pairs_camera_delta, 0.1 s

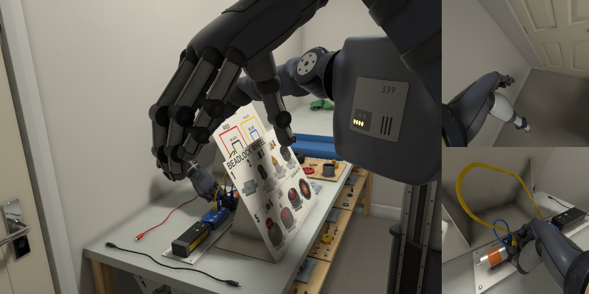R 18 174 1266, 65 66 38, 29 25 -93, 1, tips 20 34 106, 19 57 108, 7 45 63, -10 43 56, -22 42 51. L 9 -2 325, 4 95 31, 89 -18 42, 96, tips 15 12 123, 21 -106 124, 4 -106 125, -13 -107 122, -28 -104 102. Camera 600, -4 -95 -31

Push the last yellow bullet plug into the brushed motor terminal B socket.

R: position x=+1 y=+3 z=+1 rotation rx=+0.1 ry=-0.1 rz=-0.1 grip=-1 thumb thumb_x=+0 thumb_y=+21 thumb_z=-12 index index_x=+4 index_y=-20 index_z=-13 middle middle_x=+0 middle_y=+0 middle_z=+0 ring ring_x=+0 ring_y=+0 ring_z=+0 little little_x=+0 little_y=+0 little_z=+0 | L: position x=-2 y=-1 z=+1 rotation rx=-0.1 ry=+0.0 rz=-0.1
